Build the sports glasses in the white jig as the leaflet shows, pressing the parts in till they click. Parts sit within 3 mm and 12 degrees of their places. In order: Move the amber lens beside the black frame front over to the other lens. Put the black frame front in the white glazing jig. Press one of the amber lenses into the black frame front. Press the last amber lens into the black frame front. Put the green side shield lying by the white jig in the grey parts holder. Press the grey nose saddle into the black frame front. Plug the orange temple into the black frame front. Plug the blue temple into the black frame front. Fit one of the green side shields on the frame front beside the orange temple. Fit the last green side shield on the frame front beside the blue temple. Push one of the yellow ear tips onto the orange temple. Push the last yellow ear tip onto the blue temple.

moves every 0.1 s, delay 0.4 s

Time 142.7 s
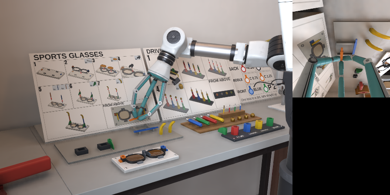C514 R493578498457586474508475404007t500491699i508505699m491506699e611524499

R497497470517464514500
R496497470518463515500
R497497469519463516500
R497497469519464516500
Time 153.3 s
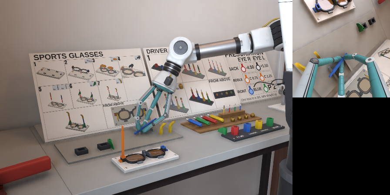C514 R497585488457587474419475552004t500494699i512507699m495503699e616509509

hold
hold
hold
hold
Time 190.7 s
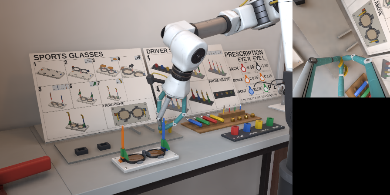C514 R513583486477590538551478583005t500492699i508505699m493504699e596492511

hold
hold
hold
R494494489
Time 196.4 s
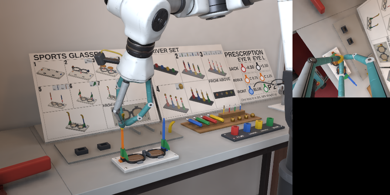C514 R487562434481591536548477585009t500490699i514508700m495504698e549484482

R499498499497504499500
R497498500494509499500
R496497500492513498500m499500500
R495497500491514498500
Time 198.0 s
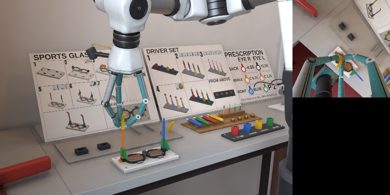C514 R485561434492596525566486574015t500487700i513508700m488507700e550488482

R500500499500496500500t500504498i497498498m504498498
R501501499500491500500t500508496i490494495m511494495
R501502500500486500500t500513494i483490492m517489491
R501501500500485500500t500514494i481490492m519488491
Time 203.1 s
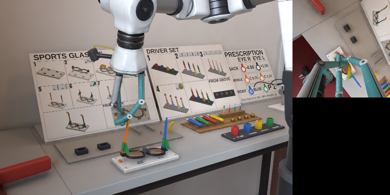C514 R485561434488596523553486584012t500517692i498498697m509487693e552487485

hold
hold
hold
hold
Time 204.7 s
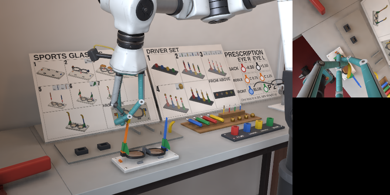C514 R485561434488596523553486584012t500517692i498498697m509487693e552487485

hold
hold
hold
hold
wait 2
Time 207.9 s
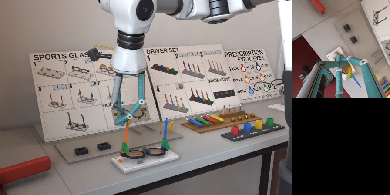C514 R485561434488596523553486584012t500517692i498498697m509487693e552487485

hold
hold
hold
hold
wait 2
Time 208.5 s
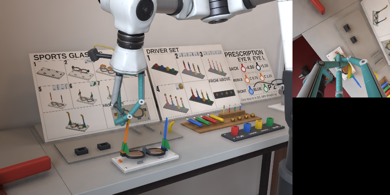C514 R485561434488596523553486584012t500517692i498498697m509487693e552487485

hold
hold
hold
hold
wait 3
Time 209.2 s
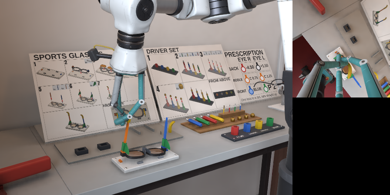C514 R485561434488597523553486584012t500517692i498498697m509487693e552487485

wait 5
R499501497
R497502496
R496503494
R496504494
R496504493t500480507i505503502m489515506
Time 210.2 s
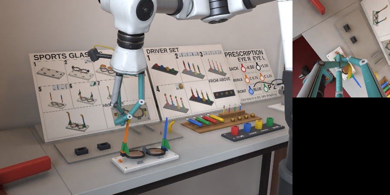C514 R485561434488596523553486584012t500517692i498498697m509487693e552487485

R496504493
R495504493t500498501i487494494m508504498
R495504494t500484507i504505503m490515507
Rt500483507
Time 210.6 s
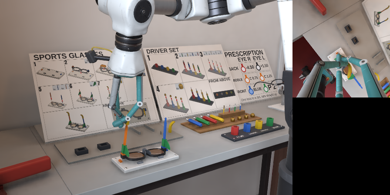C514 R484563432488597523553486584012t500517692i498498697m509487693e551488483

R498501497
Rt500483506
hold
hold
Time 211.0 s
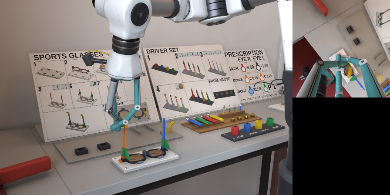C514 R482564431488597523553486584011t500515693i497496697m508486693e549488481

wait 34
R500499498
R500499497t500480507i508508503m487518507
R500499496t500475506i514511503m481521507
R500499495t500477505i518514502m477523506
Rt500475506i519514503m477524507
Rt500473508i519514505
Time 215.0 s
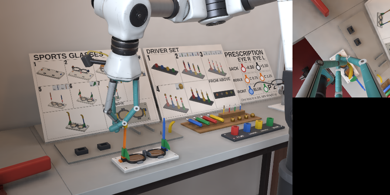C514 R482564430488597523553486584011t500514693i497495697m507485693e549489481

Rt500471509
Rt500486503
hold
hold
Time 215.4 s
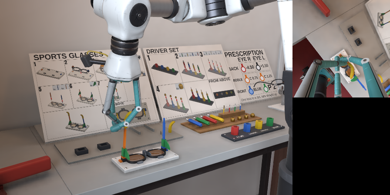C514 R482564429488597523553486584003t500506693i508498696m493493695e548489480

hold
R504495504495494500500t500497500i503502500m498502500
R508491509490488500500
R511489516486484500500e535507536
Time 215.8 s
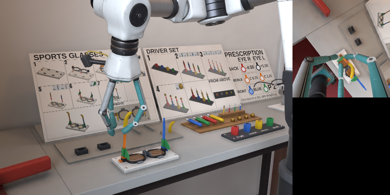C514 R482564429488597523553486584024t500482700i516509699m484508699e548489480

R512490519486484501500
R512493518490488501500
R511495516
R508498511
hold
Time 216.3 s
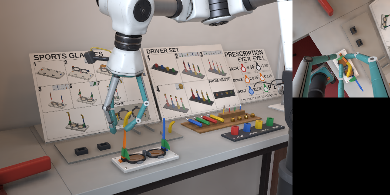C514 R483563431486598515545493589029t500479700i519510699m482510699e554489486

hold
hold
hold
Rt500505500i496498500m504498500
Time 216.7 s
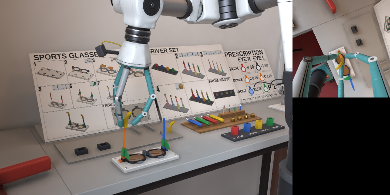C514 R487561436484599504535501594030t500479700i519510699m482510699e562491494

R499499498
Rt500505500
Rt500505500i496498500m504498500
Rt500505500
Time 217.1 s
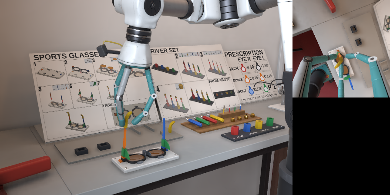C514 R487561437485599504535501594030t500479700i519510699m482510699e563491494

Rt500505500i496498500m504498500
Rt500505500i496498500m504498500
Rt500505500m504498500
Rt500505500i497498500m504498500
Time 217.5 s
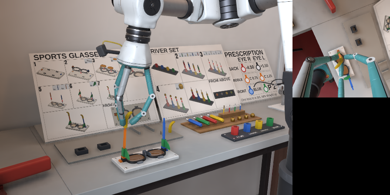C514 R487561436485599504535501594017t500486700i514508699m487508699e563491494

Rt500500499i496498500m499500500
Rt500502499i499499499m501498499
Rt500506498i494497498m507495497
Rt500511497i491495496m514492495
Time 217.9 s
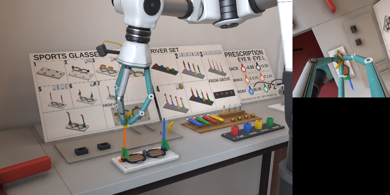C514 R487561436485599504535501594008t500492700i510506699m491506700e563491494

Rt500509497i492495497m511493496
Rt500507497
hold
Rt500507498i493496497
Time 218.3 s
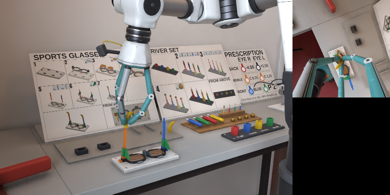C514 R487561436485599504535501594006t500493699i508505699m491506699e563491494

hold
Rt500507498i494497498m508494496
Rt500508497m509493496
Ri494496498
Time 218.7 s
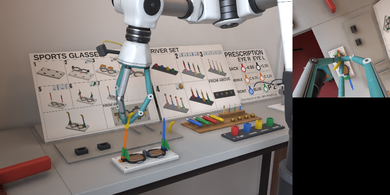C514 R487561436485599504535501594000t500495698i505502697m494505699e563491494

Rt500508497i493496497m509493496
Rt500506498i494497498m507494497
Rt500497499i502501500m499499499
Rt500486501i511506502m489504501
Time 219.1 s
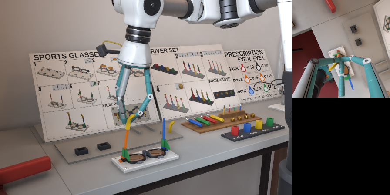C514 R487561436485599504535501594000t500496699i504503697m496504698e563491494

Rt500484501i514508502m486507501
Rt500487501
hold
hold
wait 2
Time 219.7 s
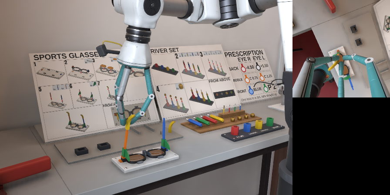C514 R487561436485599504535501594018t500484700i513508699m487507699e563491494

hold
R500500496499508499500
R500501494498517498500
R500502493497526498500
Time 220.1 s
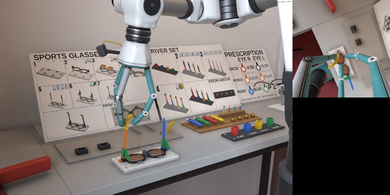C514 R487561436485599504535501594031t500479700i519511700m481511699e563491494

R500502493496531498500
R500502493496534498500
R500502494497534498500
R500501495498526498500
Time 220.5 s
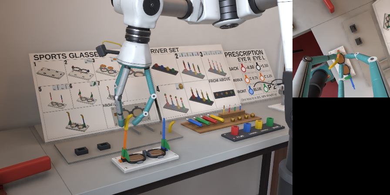C514 R487561436486599504541502591031t500479700i519511700m481511699e562491494

hold
hold
hold
hold
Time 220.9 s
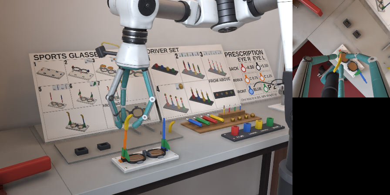C514 R487562434490599504570504571031t500479700i519511700m481511699e560494491

hold
Rt500505500i496497500m504498500
hold
Rt500505500i496497500m504498500
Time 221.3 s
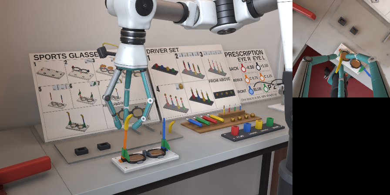C514 R488562434491600505579504561031t500479700i519511700m481511699e560495490

Rt500505500i495498500m504497500
Rt500505500i495498500m504498500
Rt500505500i495498500m504498500
Rt500505500i496497500m504498500
Rt500505500i496497500m504497500
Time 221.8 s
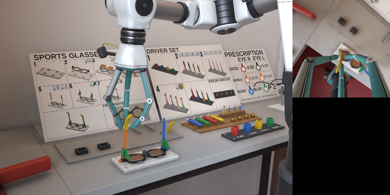C514 R488562434491600505579504562021t500484699i515508699m485509699e560495490

Rt500505500i496497500m504497500
Rt500502499i497499499m502499499
Rt500505497i492496496m508496496
hold
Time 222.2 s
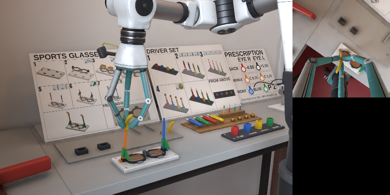C514 R488562434491600505579504562009t500490700i509505700m490506700e560495490

Rt500505498i493496497
Ri494497498m507496498
hold
hold
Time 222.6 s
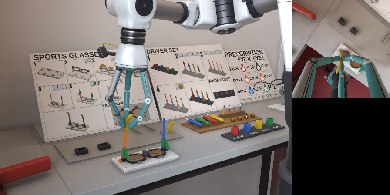C514 R488562434491600505579504562006t500492699i508504699m490506699e560495490

R497500500499501497500t500508497i488494495m512493495
R494500501498502494500t500513495i482491492m519489492
R491500502497503491500t500514495i481491492m519489491
R490499502496503491500m520489491
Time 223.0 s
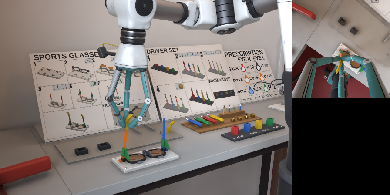C514 R488562434491600505579504562006t500492699i508504699m490506699e560495490

R493499502497503493500t500511496i481490492m520491491
R496499500
hold
hold
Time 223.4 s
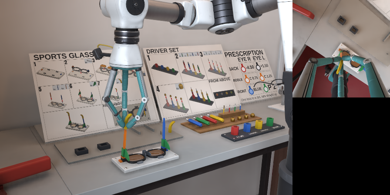C514 R486563434498600503580500560003t500494698i507504699m491504699e558495488

hold
R499499499i481491491m521492491
R498500499
R498502499
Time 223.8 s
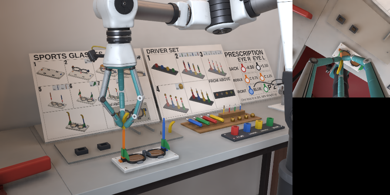C514 R485563435503600500581498558003t500494698i507504699m491504699e556495486

R499505499
R500507499
R500509499
Rm521493492
hold
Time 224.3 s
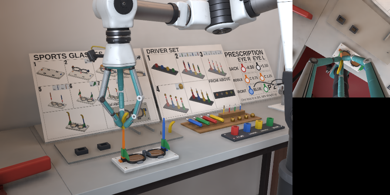C514 R485563435502600500581498558003t500495698i507504699m491505699e555495486

hold
Ri480492492
hold
hold
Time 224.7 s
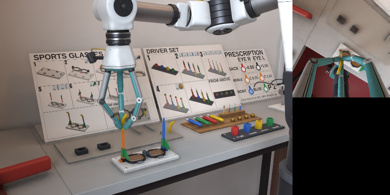C514 R485564434502600500581498558003t500495698i507504698m491505699e556495486

R500502499t500508497i481493493m520494492
R500500499t500506498i486495495m515496495
Rt500502499i495498498m505498498
R500500499t500499500i500500499m499500500
Rt500499500i501500500m499500500
Rt500498500i501501500m499501500
Rt500498500i502501500m499501500
Rt500493500i505503500m496503500
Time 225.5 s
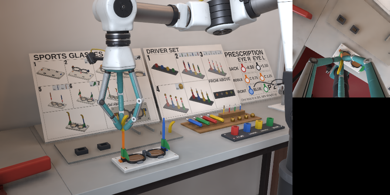C514 R485564434502600500581498558006t500494698i508505699m490506699e555495486

Rt500487501i510506500m490506500
Rt500485501i511506501m490506500
Ri508505501
hold
Rt500498500i501501500
hold
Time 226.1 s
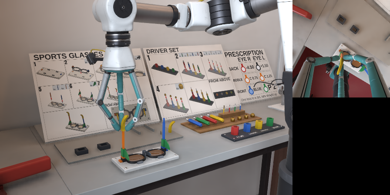C514 R485565434502600500581498558019t500486698i514508699m485509699e555495486

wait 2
R501488500
R502477503
R509469513
R516469525501500501500e518489521
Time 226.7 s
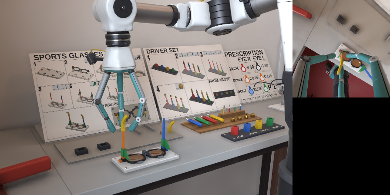C514 R485565434502600500581498558038t500474699i522512700m478513699e555495486

R525478538501501501500
R531487548501501501500
R535494553501502501500
R537498555
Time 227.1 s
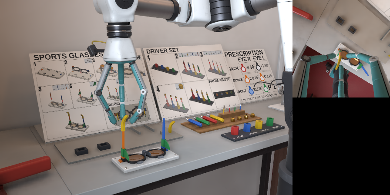C514 R486558437502600500581498558038t500474699i522512700m478513699e556493487

R537499555501502501500
R536501555
R535507554502501501500
R534514553
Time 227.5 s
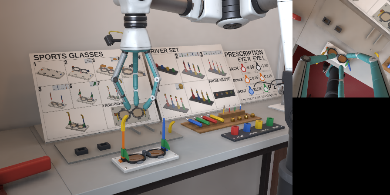C514 R495554452500600501582499557038t500474699i522512700m478513699e567491497

R533525550502502501500
R531533547
R529540543501502501500
R526544539
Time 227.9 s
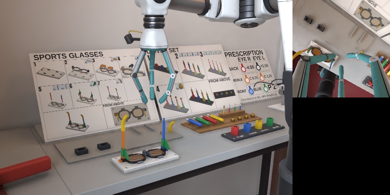C514 R506555470499600503583499556038t500474699i522512700m478513699e583490507

R520545530501501500500
R513544519t500502500i497499500m502499500
R506539508t500504500i496497500m504498500
R501533501i496497500
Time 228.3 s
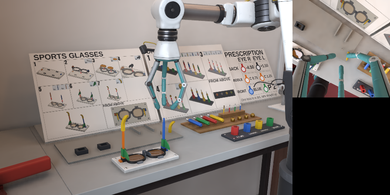C514 R516566485498600504584500554038t500474699i522512700m478513699e599493512

R499521498t500504500i497498500m504498500
R499511497501500501500i496498499m504498499
Rt500507498i490495497m509495497
Rt500500501i499499500m501499500
